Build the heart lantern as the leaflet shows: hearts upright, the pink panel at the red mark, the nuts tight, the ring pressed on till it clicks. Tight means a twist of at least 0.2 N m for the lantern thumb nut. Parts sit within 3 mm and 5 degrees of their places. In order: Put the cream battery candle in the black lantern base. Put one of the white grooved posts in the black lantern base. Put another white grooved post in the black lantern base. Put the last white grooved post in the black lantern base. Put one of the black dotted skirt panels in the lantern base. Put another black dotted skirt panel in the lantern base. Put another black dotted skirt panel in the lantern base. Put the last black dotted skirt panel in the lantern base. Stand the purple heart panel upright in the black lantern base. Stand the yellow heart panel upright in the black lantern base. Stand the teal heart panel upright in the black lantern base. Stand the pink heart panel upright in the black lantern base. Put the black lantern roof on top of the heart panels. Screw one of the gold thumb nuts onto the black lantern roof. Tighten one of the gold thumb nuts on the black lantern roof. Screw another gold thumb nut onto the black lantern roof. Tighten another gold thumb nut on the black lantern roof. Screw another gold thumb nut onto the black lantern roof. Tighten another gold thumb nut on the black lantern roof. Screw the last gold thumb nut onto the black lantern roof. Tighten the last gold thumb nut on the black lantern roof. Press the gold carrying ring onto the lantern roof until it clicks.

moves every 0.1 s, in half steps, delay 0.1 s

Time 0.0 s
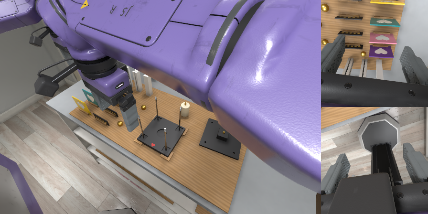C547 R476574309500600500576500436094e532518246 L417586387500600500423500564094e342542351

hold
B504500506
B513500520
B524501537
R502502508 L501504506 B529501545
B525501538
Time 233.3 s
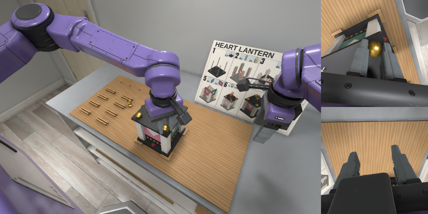C547 R573603315500600500461500408056e558538233 L504607323500600500404500473023e427536354

L500500500500634500500
L499500498500634500500
L499500498500632500500
L499500498500626500500
L498500501500590500500
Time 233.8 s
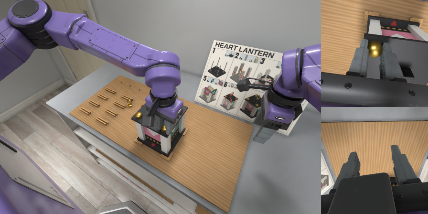C547 R573603315500600500461500408056e558538233 L504607323500600500431500573023e428534352

hold
hold
hold
hold
L498500501500500500515
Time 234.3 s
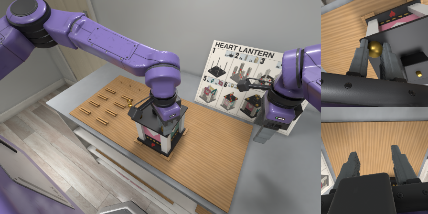C547 R573603315500600500461500408056e558538233 L504607323500600500456500590023e428534352

L498500501500500500513
hold
hold
L500500500500476500500
L502500499500434500500
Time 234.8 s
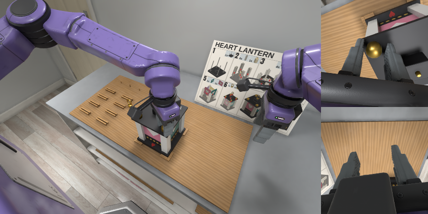C547 R573603315500600500461500408056e558538233 L504607323500600500454500589036e428534352

L500500500500394500500
L499498498500374500500
L499498498500368500500
L499500498502368499500
L500500500502366499500
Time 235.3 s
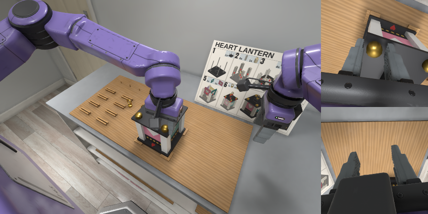C547 R573603315500600500461500408056e558538233 L504607323500600500405500532036e428535353

L500500500500366500500
L500500500499366498500
L501500502499368498500e496518508
L498500501499368498500
L498500501500366500500
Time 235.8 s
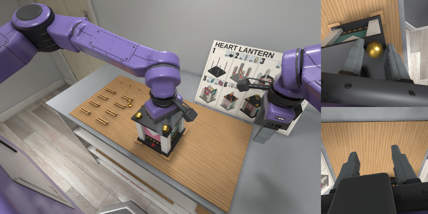C547 R573603315500600500461500408056e558538233 L504607323500600500428500431036e427538354

L500500500500366500500
L500500500500366500500
L499500498500368500500
L500500500500368500500
L500500500500366500500
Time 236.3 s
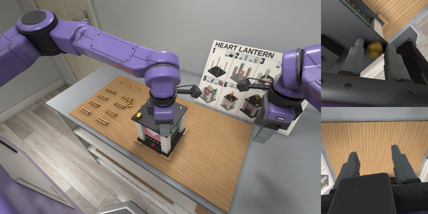C547 R573603315500600500461500408056e558538233 L504607323500600500518500402036e427541355

L500500500500366500500
L500500500502366499500
L499500498500366500500
L499500498500366500500
L498500501500366500500e500528504
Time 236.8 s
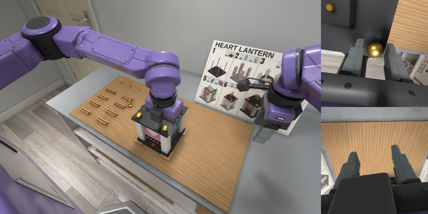C547 R573603315500600500461500408056e558538233 L504607322500600500593500462036e427545356

L498500501500368500500
L498500501500368500500
L500500500500368500500
L500500500500366500500
L500500500500390500500
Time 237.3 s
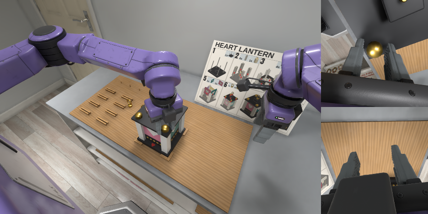C547 R573603315500600500461500408056e558538233 L504607323500600500583500556036e427551356

L500500500500432500500
hold
hold
L499500498500500500464
hold
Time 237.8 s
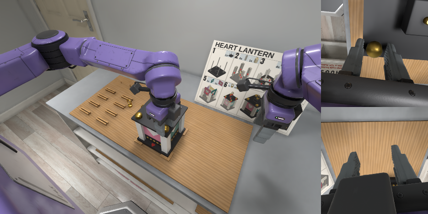C547 R573603315500600500461500408056e558538233 L504607323500600500562500578036e427553356

hold
hold
L500500500500524500500
L500500500500566500500
L500500500500606500500
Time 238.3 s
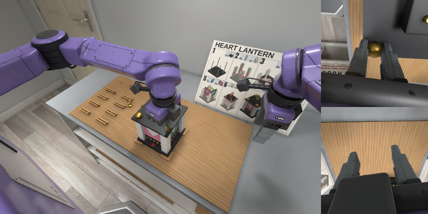C547 R573603315500600500461500408056e558538233 L504607323500600500572500570025e427552356

L500500500500626500500
L500500500500632500500
L500500500500632500500
L500500500500634500500
L500500500500634500500
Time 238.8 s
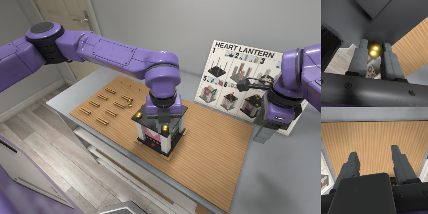C547 R573603315500600500461500408056e558538233 L504607323500600500598500481025e427547356

L500500500502634499500
L500500500502634499500
L500500500502634499500
L500500500500634500500
L500500500501632502500
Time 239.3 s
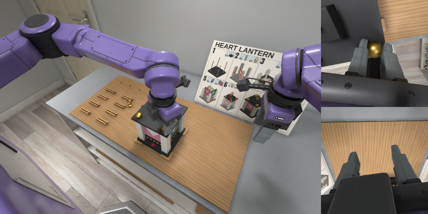C547 R573603315500600500461500408056e558538233 L504607323500600500538500407025e427542355

L500500500501632502500
L500500500502632499500
L500500500502634499500
L500500500500634500500
L500500500500634500500
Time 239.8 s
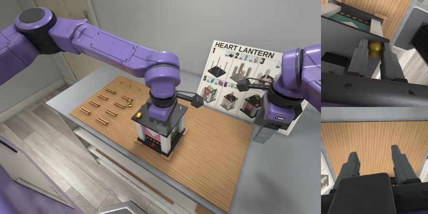C547 R573603315500600500461500408056e558538233 L504607323500600500452500412025e427539354

L500500500500634500500
L500500500500634500500
L500500500500634500500
L500500500500634500500
L500500500500634500500
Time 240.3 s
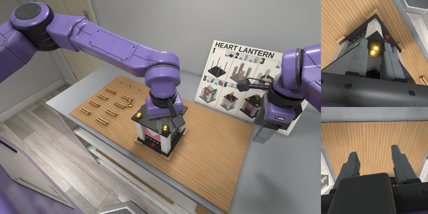C547 R573603315500600500461500408056e558538233 L504608323500600500400500492025e427536353

L500500500500634500500
L500500500500632500500
L500500500500632500500
L500500500500610500500
L500500500500568500500
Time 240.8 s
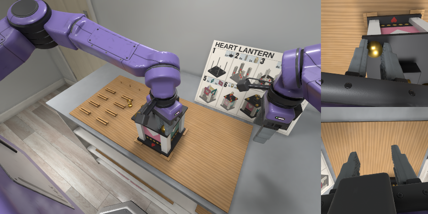C547 R573603315500600500461500408056e558538233 L504608323500600500445500584025e428534352

hold
hold
hold
L500500500500500500515
L500500500500500500511
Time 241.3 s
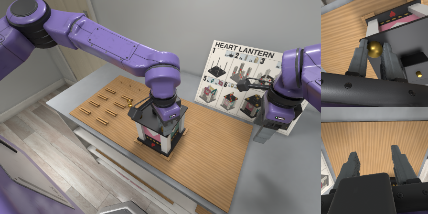C547 R573603315500600500461500408056e558538233 L504608323500600500456500590034e428534352

hold
hold
L498500501500492500500
L498500501500454500500
L498500501500410500500
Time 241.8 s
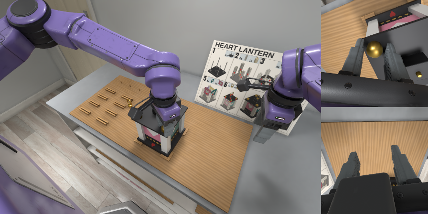C547 R573603315500600500461500408056e558538233 L504608323500600500454500589036e428534352

L500500500500376500500
L500500500500362500500
L500498500500360500500
L500498500500360500500
L500500500502360499500
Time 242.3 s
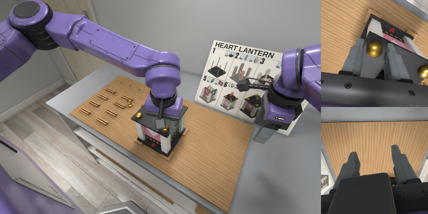C547 R573603315500600500461500408056e558538233 L504608323500600500402500518036e428535353

L500500500502358499500
L500500500502358499500
L500500500499360498500
L497500499499360498500
L497500499499360498500e498520507
